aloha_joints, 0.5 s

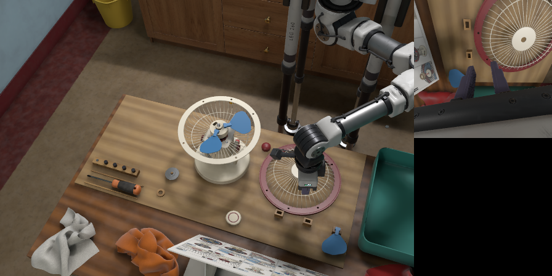R joints -56 107 93 102 -105 -86 30, 737 49 169, -1 4 -100, -96 -27 0, 28. Torso joints 686. Base. Camera 1351 94 1297, -49 -27 -83, -37 93 -8
[-0.983, 1.866, 1.616, 1.781, -1.832, -1.507, 0.523, 0.26, 0.686, 0.000, 0.000, 0.000]

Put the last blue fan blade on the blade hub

[-1.012, 1.846, 1.734, 1.626, -1.840, -1.455, -0.043, 0.26, 0.685, 0.000, 0.000, 0.000]
